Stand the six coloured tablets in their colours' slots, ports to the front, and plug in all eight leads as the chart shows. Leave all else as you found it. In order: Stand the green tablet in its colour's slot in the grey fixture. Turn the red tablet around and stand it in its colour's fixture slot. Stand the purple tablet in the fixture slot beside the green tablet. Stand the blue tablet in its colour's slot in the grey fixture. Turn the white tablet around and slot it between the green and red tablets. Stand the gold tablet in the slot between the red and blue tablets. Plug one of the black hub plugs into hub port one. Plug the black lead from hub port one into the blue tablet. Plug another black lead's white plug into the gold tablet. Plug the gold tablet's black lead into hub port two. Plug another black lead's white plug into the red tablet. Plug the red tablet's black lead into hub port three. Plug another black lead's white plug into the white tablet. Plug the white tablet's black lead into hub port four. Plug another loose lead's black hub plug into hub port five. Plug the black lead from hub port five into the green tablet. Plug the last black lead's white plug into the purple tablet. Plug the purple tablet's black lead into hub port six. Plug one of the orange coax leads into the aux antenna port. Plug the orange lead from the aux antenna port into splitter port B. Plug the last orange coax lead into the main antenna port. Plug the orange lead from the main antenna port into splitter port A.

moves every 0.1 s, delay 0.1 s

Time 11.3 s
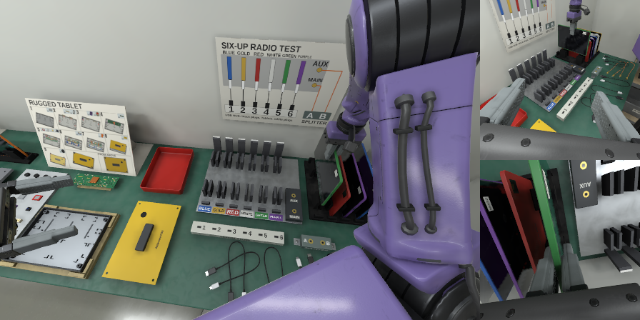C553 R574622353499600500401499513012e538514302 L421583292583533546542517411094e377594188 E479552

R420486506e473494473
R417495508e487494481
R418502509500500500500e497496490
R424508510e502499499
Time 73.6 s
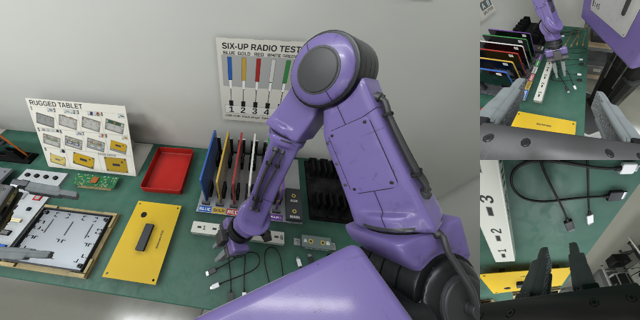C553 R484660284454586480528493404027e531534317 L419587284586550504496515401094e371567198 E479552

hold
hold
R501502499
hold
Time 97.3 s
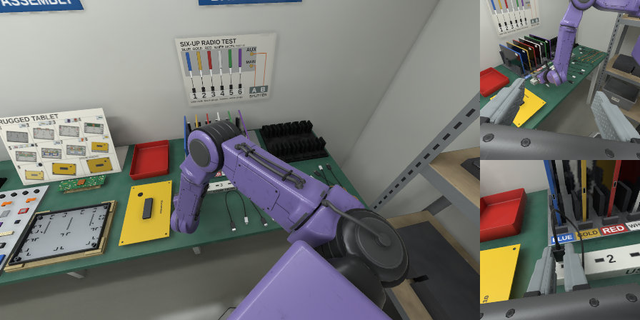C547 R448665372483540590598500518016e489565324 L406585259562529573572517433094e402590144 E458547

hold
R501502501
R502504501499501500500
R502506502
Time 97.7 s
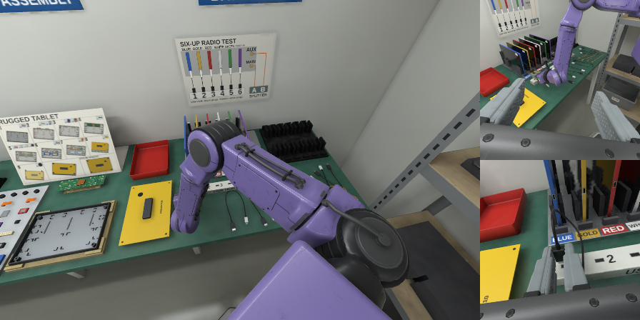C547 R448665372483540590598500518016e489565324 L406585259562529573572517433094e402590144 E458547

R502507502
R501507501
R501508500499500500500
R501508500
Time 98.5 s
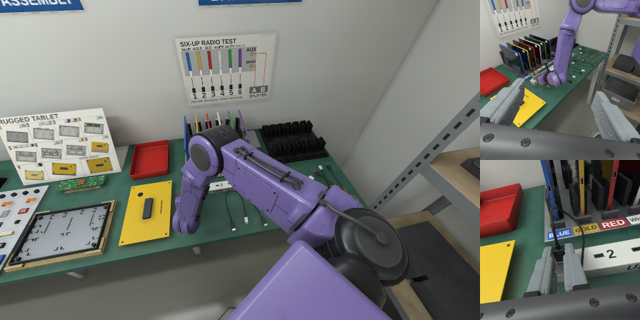C547 R449669373484541590598500518016e488568325 L406585259562529573572517433094e402590144 E458547

R500510499
R500511500
R500512500
Re502508503
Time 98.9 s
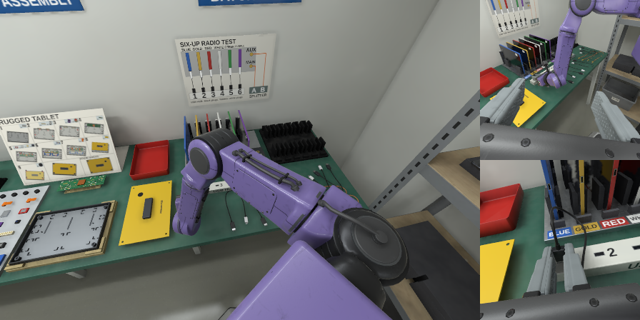C547 R448670373484540590598500518016e487570325 L406585259562529573572518433094e402590144 E458547

R500501501500500500500
R500501500498500500500
hold
hold
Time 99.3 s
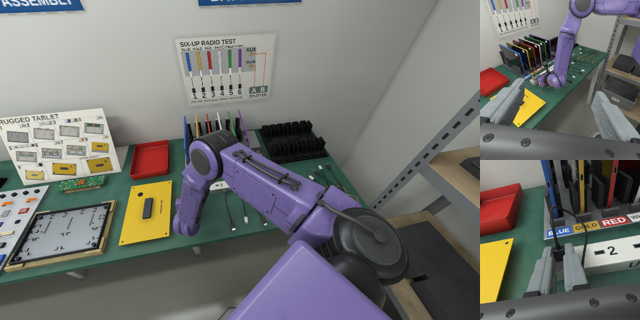C547 R449670373484539590598500517016e488571325 L406584259562529573572517433094e402590144 E458547

hold
hold
R500501500500500500515
R500501499499500500511
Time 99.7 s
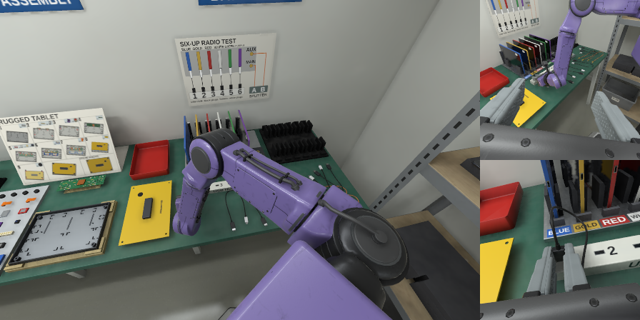C547 R449670373484540590598501517016e488570325 L406584259562529573572517433094e402590144 E458547

hold
hold
R500500500
hold
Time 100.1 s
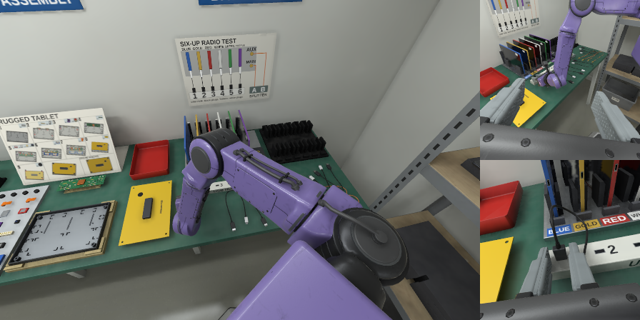C547 R449671373484541590598501517027e488570325 L406584259562529573572517433094e402590144 E458547

hold
R502496491
R504491481
R507485467499500500500
R509480458497500500500
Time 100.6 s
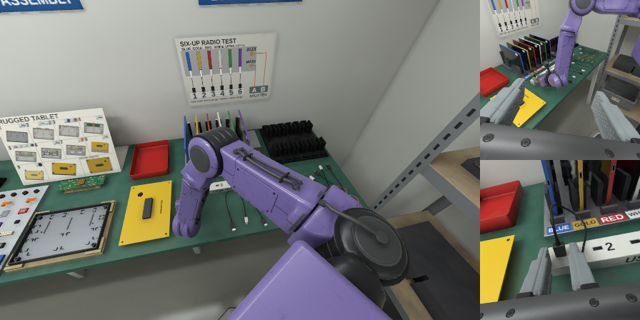C547 R449669369484541590598501517027e488569324 L406584259562529573572517432094e402590143 E458547

R513477450489501499500
R516474447479502498500e516447503
R517475448468504497500e535441517
R517477452459504497503e553443528
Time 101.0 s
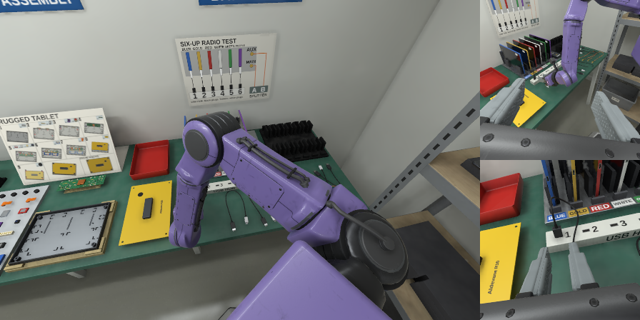C547 R454662353486556581599502516027e491553324 L406585259562529573572517432094e402590144 E458547

R514483462454504496500e565456535
R511489473452504497494e571473539
R507495484451504497500e572493540
R505499491451504498500e569510539
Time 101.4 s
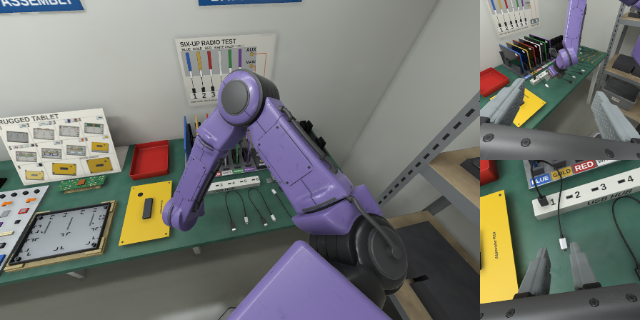C547 R458658344492585552599503510023e505543331 L406585259562529573572517433094e402590144 E458547

R504501495451504499500e565527537
R503501497453504500500e556537532
R502500499465503500500
R501500500478502501500
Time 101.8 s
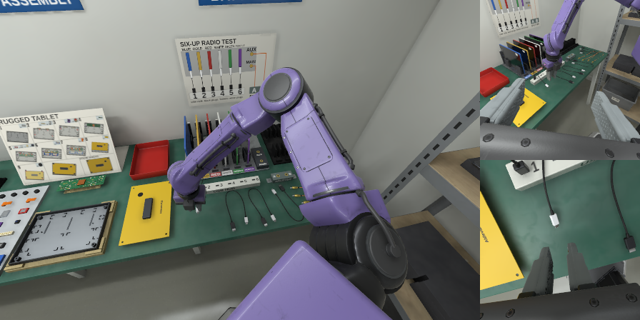C547 R460658342496600506600504503023e524548343 L406585259562529573572517433094e402590144 E458547

hold
R500500499
hold
hold
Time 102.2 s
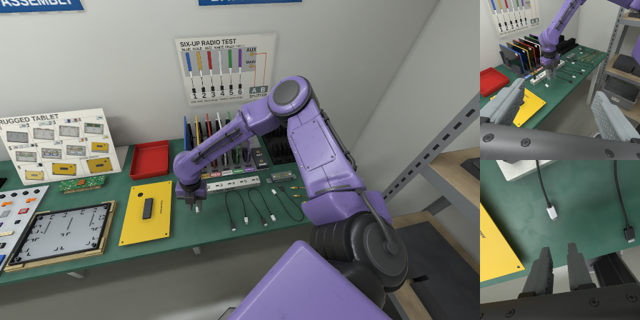C547 R460658342495600492600505501023e530554346 L406585259562529573572517433094e402590144 E458547

R500504506495496504500
R501507513490491508500
R502512522483485513500
R504515529478482518500
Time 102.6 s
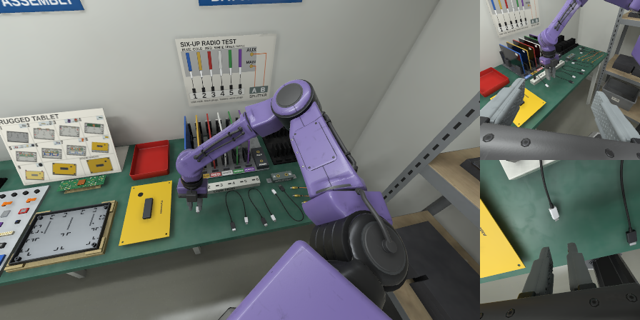C547 R460660344490598484599511508023e535559348 L406585259562529573572517433094e402590144 E458547

R505517533476480520500
R506517533476480521500
R505514528479483519500
R503510521484487516500
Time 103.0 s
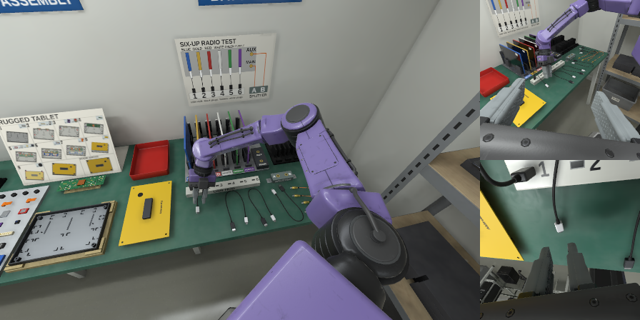C547 R461665354478587457591534522023e540575349 L406585259562530573572517433094e402590143 E458547

R502506513490492511500
hold
hold
R500500501499499501500
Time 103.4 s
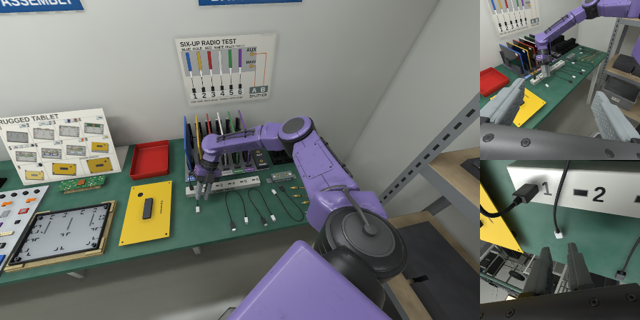C547 R462666357474581448586544525023e540580349 L406585259562529573572517433094e402590144 E458547

hold
hold
hold
R498507495
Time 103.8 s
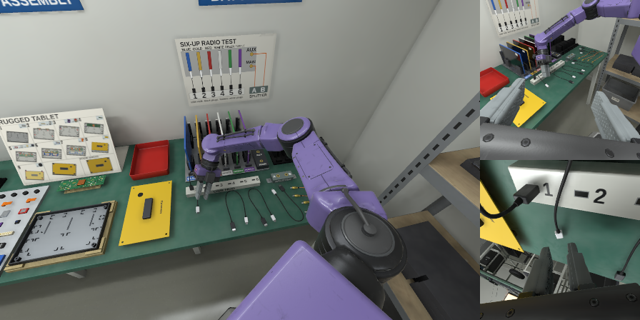C547 R462666357473580447586545525023e539581349 L406585259562529573572517433094e402590144 E458547

R496513489
R495520484500501499500
R493522483
R493522484
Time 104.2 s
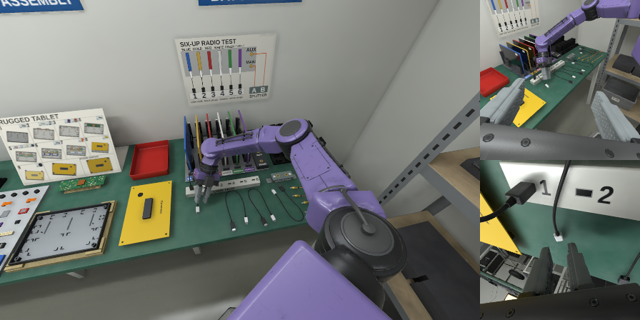C547 R460671354474581447586544525023e538583348 L406585259562529573572517433094e402590144 E458547

R493520486
R494516490
R496511493
hold
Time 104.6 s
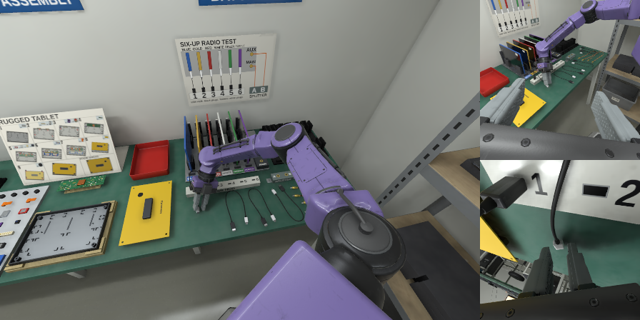C547 R458677350474581447586544525023e535585348 L406585259562529573572517433094e402590144 E458547

R499503498
hold
R500501499500500500477
hold
hold
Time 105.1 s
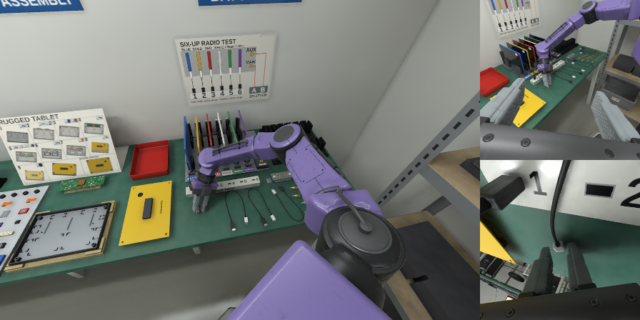C547 R458677349474581447586544525012e535586348 L406585259562529573572517433094e402590144 E458547

hold
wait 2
R499493499
R499483500
R498467501497502500500e512487503
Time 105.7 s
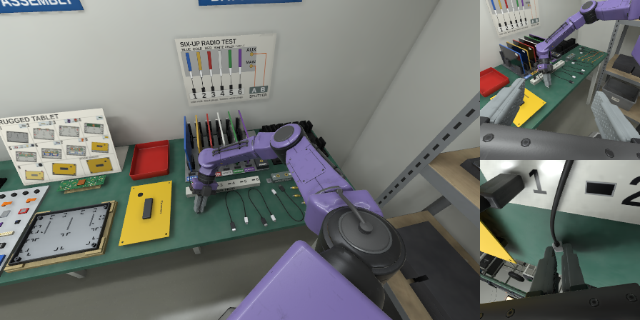C547 R458677349474581447586544524012e535585348 L406585259562529573572517433094e402590144 E458547

R499453503493504500500
R498437504485509499500
R497426505478513498500
R496419505471517498500
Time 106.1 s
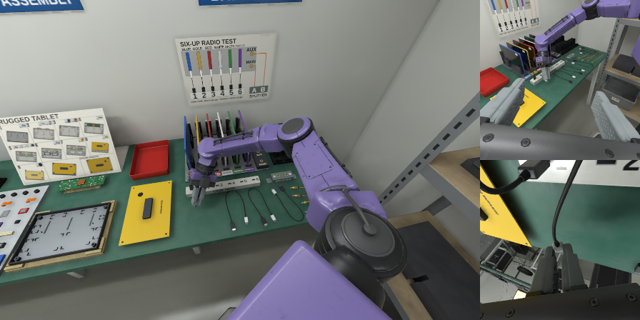C547 R458662350471576442588545516012e539581349 L406585259562529573572517432094e402590144 E458547

R495416506468519498500
R495419508466520498500
R494425510465521498500
R494434512465521499500
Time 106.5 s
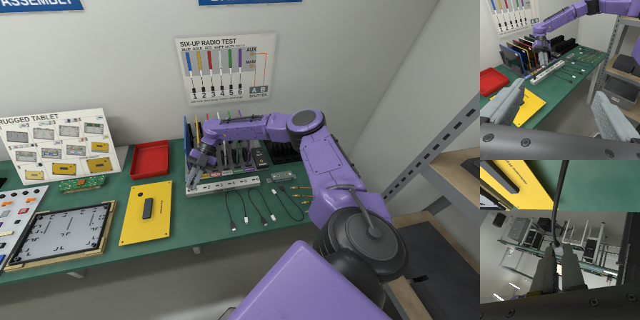C547 R456635352457553427588542479012e545575349 L406585259562529573572517432094e402590144 E458547

R494443513464521499500
R495454514464521499500
R495464514464521498500
R494473514465522498500
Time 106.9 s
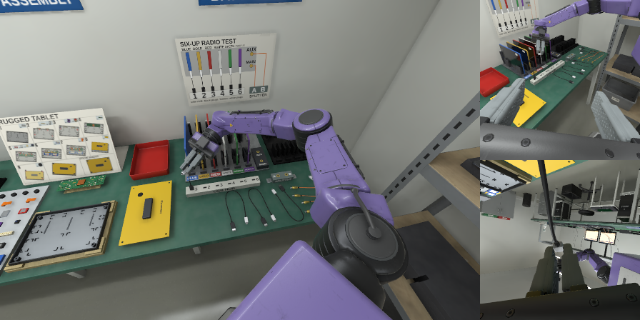C547 R454620356443529423582529450012e547575349 L406585259562529573572517433094e402590144 E458547

R494479514465522498500
R495485515465522498500
R495488516465522498500
R496491518465522498500
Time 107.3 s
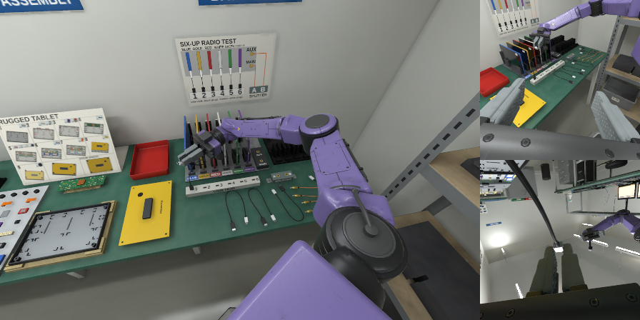C547 R453614360426504432568504426012e552578348 L406585259562529573572517433094e402590144 E458547

R496492518465521498500
R496493519466521498500
R496495519466521498500
R496496519466522498500
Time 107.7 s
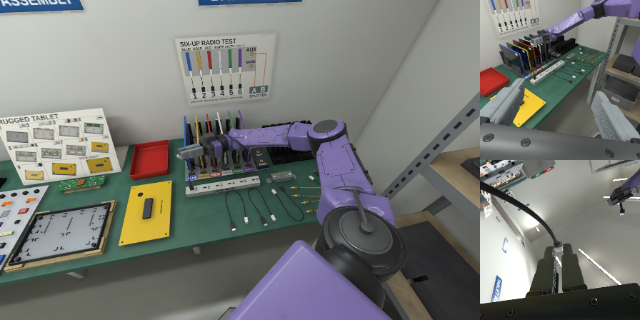C547 R451611365413484453549474417012e558581347 L406585259562529573572517432094e402590144 E458547

R496499519465522498500
R497502520465522498500
R498507520466521497500
R499516521466521497500
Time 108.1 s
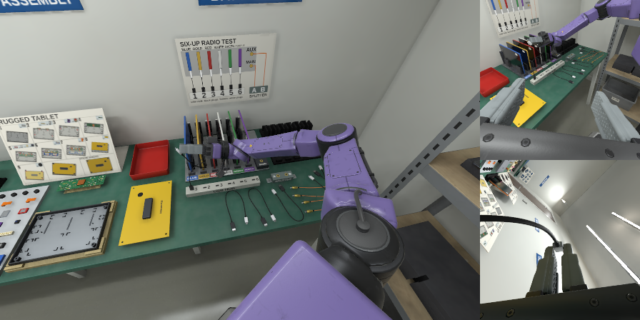C547 R450611371405474482530443423012e564583345 L406585259562529573572517432094e402590144 E458547

R499524521466521497500
R500537520466522497500
R501548519466522497500
R501559517466522498500e494525496
